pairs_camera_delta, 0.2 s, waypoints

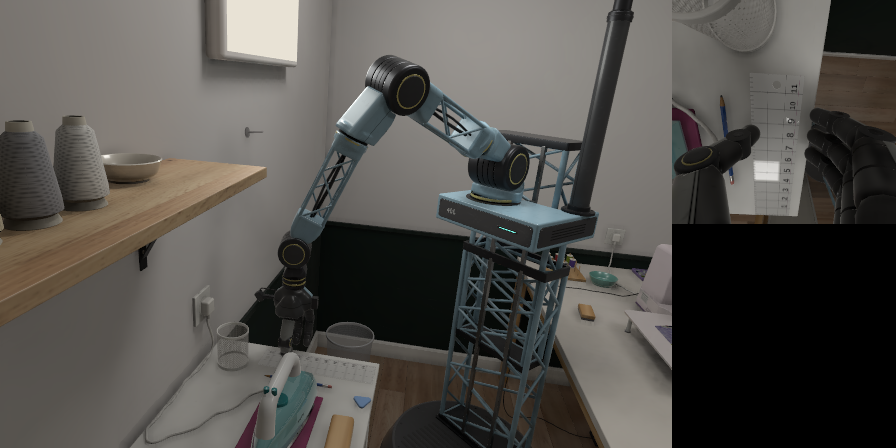R -118 326 1263, -6 95 30, 19 -28 94, 63, tips 0 -45 176, 30 42 178, 0 42 178, -30 42 178. Camera 734, 6 -95 -30

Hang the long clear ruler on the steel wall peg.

position x=-2 y=+4 z=-3 grip=+1 thumb thumb_x=+0 thumb_y=+0 thumb_z=+0 index index_x=+0 index_y=+0 index_z=+0 middle middle_x=+0 middle_y=+0 middle_z=+0 ring ring_x=+0 ring_y=+0 ring_z=+0
